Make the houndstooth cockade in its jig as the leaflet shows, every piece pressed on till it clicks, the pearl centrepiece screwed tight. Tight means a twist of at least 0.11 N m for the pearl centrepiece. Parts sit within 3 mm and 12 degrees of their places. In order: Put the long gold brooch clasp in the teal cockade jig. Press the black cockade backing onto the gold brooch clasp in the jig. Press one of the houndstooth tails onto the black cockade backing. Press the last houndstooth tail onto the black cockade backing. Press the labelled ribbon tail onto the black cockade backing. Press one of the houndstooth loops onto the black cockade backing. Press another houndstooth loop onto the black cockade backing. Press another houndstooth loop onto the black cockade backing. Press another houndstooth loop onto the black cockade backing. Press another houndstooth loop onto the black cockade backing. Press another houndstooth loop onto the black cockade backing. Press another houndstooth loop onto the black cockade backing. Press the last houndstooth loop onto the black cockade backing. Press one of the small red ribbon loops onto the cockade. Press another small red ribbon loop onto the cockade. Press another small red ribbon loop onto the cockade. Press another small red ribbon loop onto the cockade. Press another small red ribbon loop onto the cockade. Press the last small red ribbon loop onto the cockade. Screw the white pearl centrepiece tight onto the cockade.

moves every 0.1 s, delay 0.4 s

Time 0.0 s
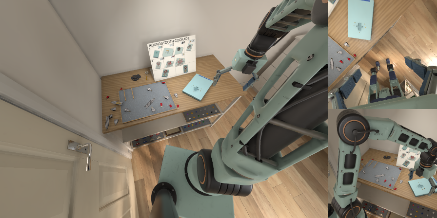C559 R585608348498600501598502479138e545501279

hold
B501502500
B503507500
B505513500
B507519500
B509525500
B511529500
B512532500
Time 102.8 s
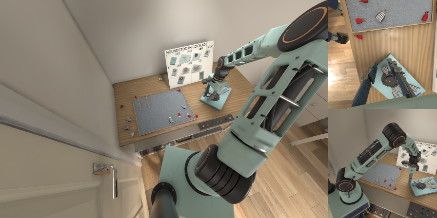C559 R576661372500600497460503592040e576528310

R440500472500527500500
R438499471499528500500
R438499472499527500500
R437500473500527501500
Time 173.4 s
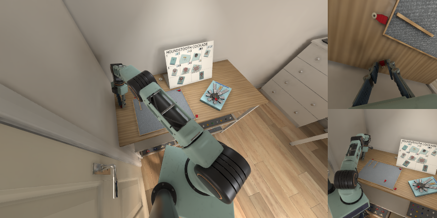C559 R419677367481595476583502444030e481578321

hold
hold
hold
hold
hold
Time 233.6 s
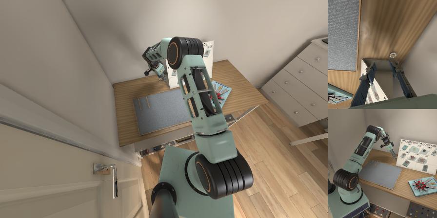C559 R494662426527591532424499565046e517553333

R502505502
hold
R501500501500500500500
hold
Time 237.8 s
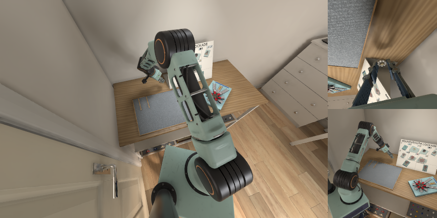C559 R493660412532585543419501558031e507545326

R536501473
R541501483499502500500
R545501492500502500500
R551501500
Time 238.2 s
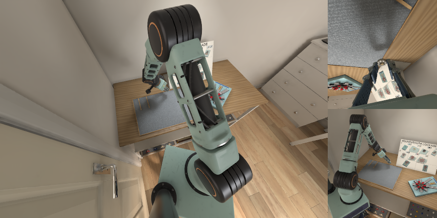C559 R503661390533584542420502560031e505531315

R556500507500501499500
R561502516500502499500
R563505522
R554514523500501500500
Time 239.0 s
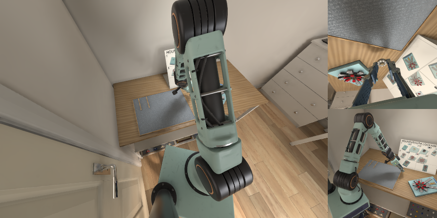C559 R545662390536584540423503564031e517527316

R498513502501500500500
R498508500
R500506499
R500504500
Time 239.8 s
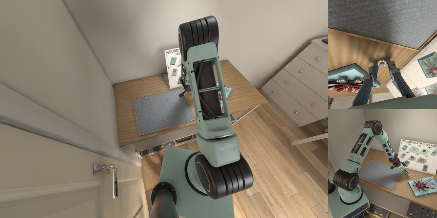C559 R559677396537584540424503564031e522540328

R500500500500500500513
hold
hold
hold
hold
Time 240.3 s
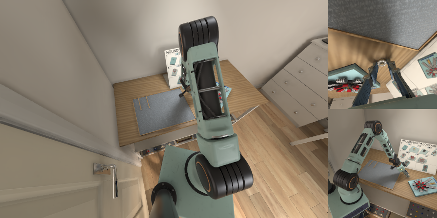C559 R558677397537584540423503564033e522541328

R500497500
R500493500
R500487500
R500485499500500501505
R500489500499501502500e514489495
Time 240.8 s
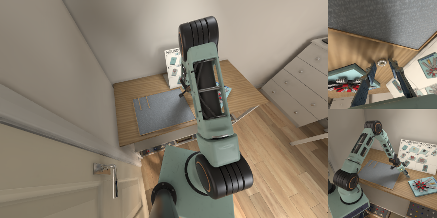C559 R558677397537584540423503564045e522541328

R501495501496502504500e537490499
R502498501494503507497e552492501
R502500500492504509500
R501500501490505511500
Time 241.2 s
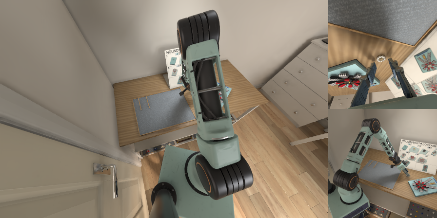C559 R558672397536584540423502564048e521537326

R500501501489505512500
R501500501489505513500
R501501501489505512500
R501501501489505512500
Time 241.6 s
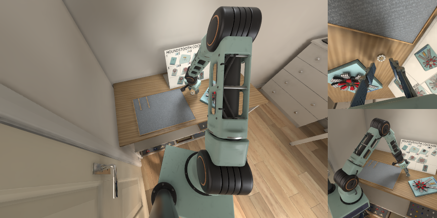C559 R559671397530590532427501568050e541534326

R501501501489505511500
R501501501491505508500
R500501501493504506500
R500501500496502504500
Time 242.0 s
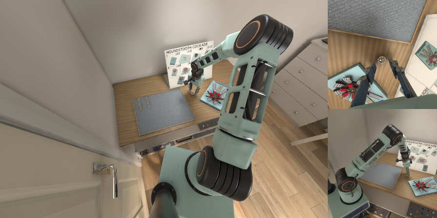C559 R559671398513598512433500575047e563540326

R500500500
R500500500500500501500
hold
hold
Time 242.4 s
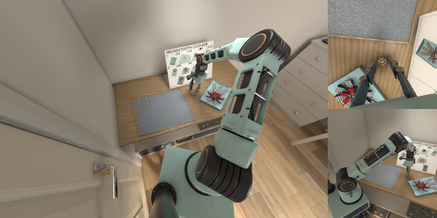C559 R559671398502600498438503579047e573549327

hold
R500502500500501499500
R501504500
R501507501500501500500
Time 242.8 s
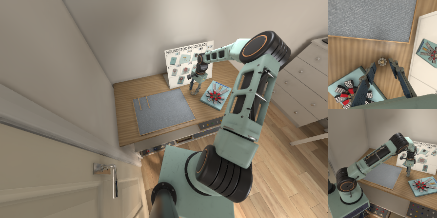C559 R559671398500600498438502579047e574550327

R501511501
R500512500500501500500
R499510499
R500505500
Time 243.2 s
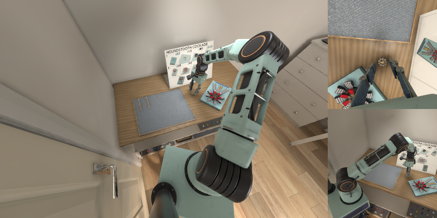C559 R559672398501600498439503579047e573550327

R500502500
hold
R500500500500500500460
R500500500500500500460
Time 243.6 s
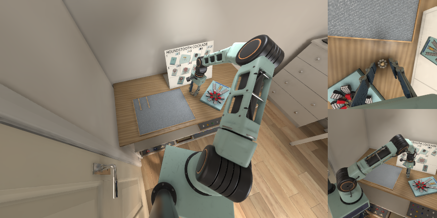C559 R559677398501600497440503580047e573553329

R500500500500500500460
R500500500500500500461
hold
hold
R500499500
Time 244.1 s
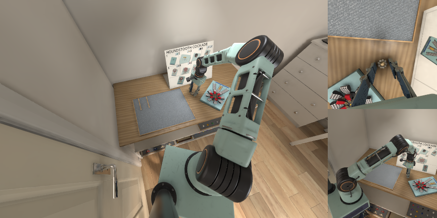C559 R560677398501600498440503580039e573553329

R500495500
R500490500
R500486500
R500485500
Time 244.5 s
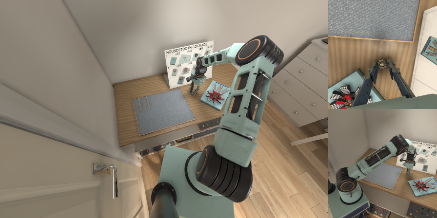C559 R560677398501600498440503580031e573553329

R500490501
hold
R500500500
hold
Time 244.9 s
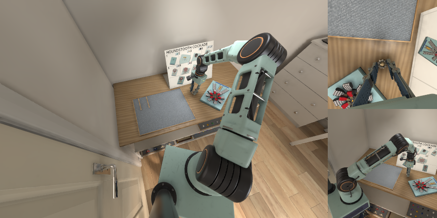C559 R560674398501600498440502580031e573551328

hold
hold
R501497500
R504493498500498500500
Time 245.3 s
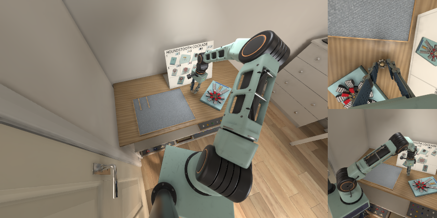C559 R560671398501600498440503580031e573549327

R513485495500495500500
R526479491500491500500
R541479487500485501500
R553485484499480501500
R560493482499478500500
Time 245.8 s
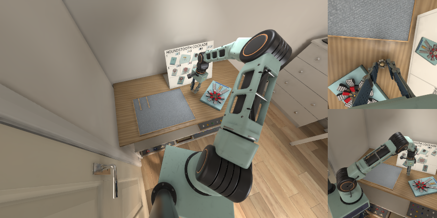C559 R560669398501600498439503579031e574548326

R559499481500478500500
R550504484500481500500
R538507489500486499500
R521511495500492499500
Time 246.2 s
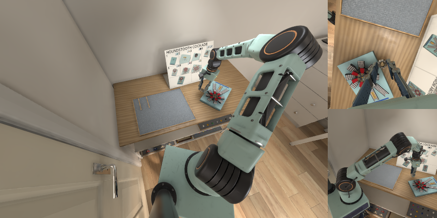C559 R577661392501600498423502564031e584544318

R510513498500496499500
R503509500
R500504500
R500501500500500500500
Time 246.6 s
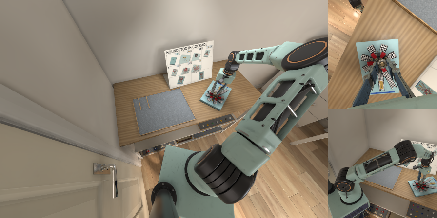C559 R599662385501600498408502540031e595546310

R500500500
hold
hold
R499500500
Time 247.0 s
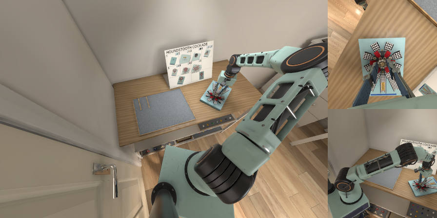C559 R602666385502600498407503537031e597549310

R499501500
R499502500
R499504500
R500505500
R500505500
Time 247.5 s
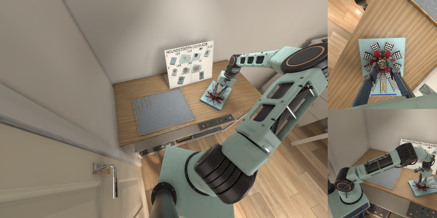C559 R602666385502600498407503537031e597549310

R500504499
hold
R500504500500501500500
R500504500499504500500
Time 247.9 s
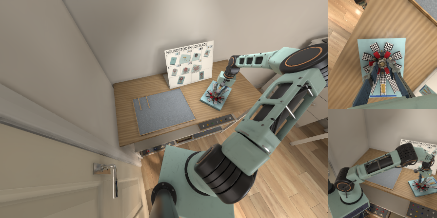C559 R601667385502600498407503537031e597550311

R500504500499517500500
R500505499500532500500
R500505499500544499500
R500504499499552499500
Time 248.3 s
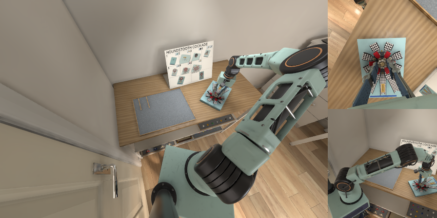C559 R601668385502600499407502537031e597550311

R500504500499554500500
R500504500499554500500
R500504500499555500500
R500504500499554500500
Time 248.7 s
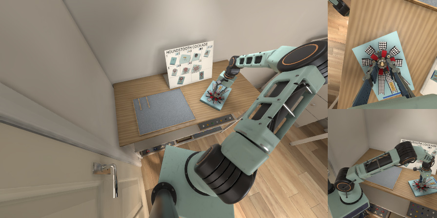C559 R601668385501600498431502573031e594548313

R500504500499555500500
R500503500499554500500
R500503500499554500500
R500503500499554500500
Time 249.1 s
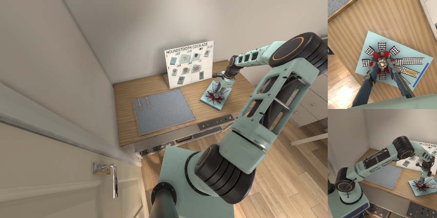C559 R602667386499600498507502600031e588545316

R500503500499555500500
R500503500500554500500
R500503500500554500500
R500503500500555500500
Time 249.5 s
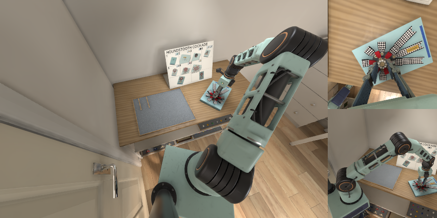C559 R603667386497600499577502563031e581543319

R500503500499555500500
R500503500500555500500
R500503500500554500500
R500502500500554500500
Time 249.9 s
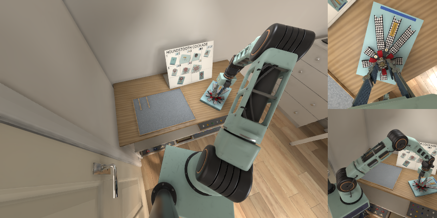C559 R603668385498600501600502496031e574542323

R500503500500554500500
R500503500500555500500
R500503500500555500500
R500503500500554500500
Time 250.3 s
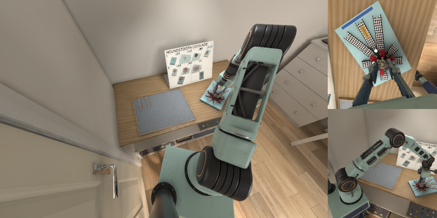C559 R603668384499600503557502418031e567542326

R500503499500555500500
R500503500500555499500
R500503500500556499500
R500503500500555500500
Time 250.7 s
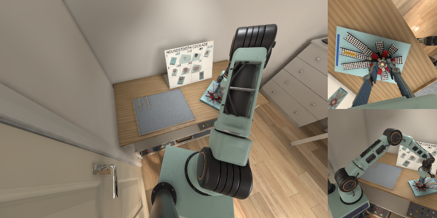C559 R602668384501600502479502402031e560544329

R499503499500554500500
R499502499499553499500
R499502499499548500500
R500502499500538500500
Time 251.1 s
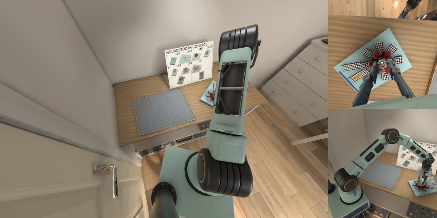C559 R602668384502600501414502450031e554547332

R499502499500523500500
R499502500499509500500
hold
hold
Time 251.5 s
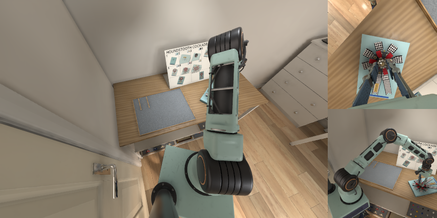C559 R601668385502600499401503517031e548550334

hold
R499502499500500500514
R499502499500500500509
hold
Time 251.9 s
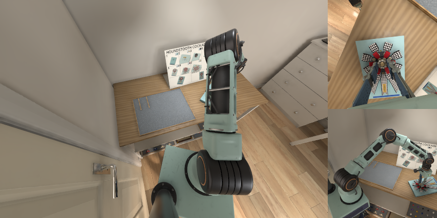C559 R601668385502600498410502544031e546551335

hold
R501500500500497500500
R501500500500490500500
R500499500500478500500
R500499500500462500500
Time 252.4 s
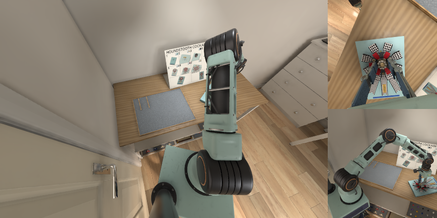C559 R601668385502600498410502544040e546551335

R500499500500451500500
R500499500500447500500
R499500500500446500500
R500500500500446500500
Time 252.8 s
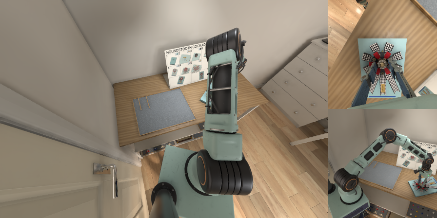C559 R601668384502600498404502529041e547550335

R500500499500446500500
R500500500500446500500
R500500500500447501500
R500500500500446501500
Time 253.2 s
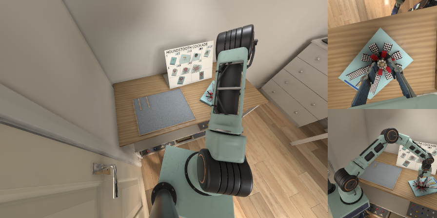C559 R601668384503600500408503462041e553546332

R501500500500447500500
R500500500500446500500
R500500500500446500500
R501500500500446500500
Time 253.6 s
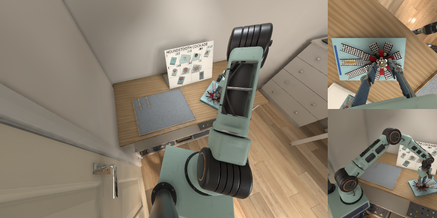C559 R602668384501600502476502403041e560544329

R500500500500447500500
R500499501500447500500
R500500500500447500500
R500500500500446501500
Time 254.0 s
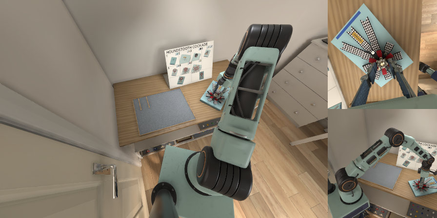C559 R603668384500600502555502416041e567542326

R500500500500447501500
R501500500500447500500
R500500500500447500500
R500500501500447500500
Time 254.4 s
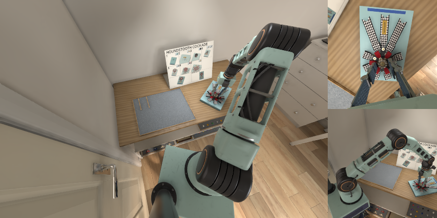C559 R603667385498600502596502473041e574542323

R500500500500446500500
R500500500500446500500
R500501500500447500500
R500502500500446500500
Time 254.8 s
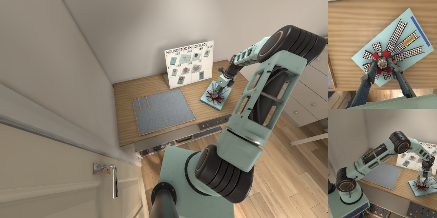C559 R603667385497600499580503560041e581543319

R499502499500447500500
R500501500500449500500
R500501500500458500500
R500500500500474501500
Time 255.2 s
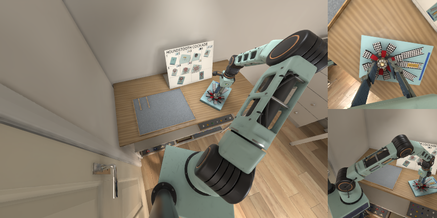C559 R602667386499600498510503599041e587545316

R500500499500488501500
R500500500500496500500
R500500500500499500460
hold
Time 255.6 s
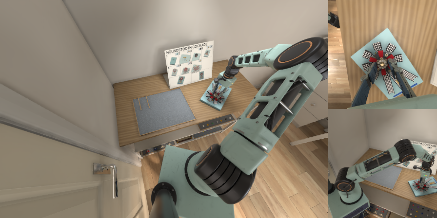C559 R601668385501600498440503580041e593547313

R500500500500501500500
hold
hold
hold
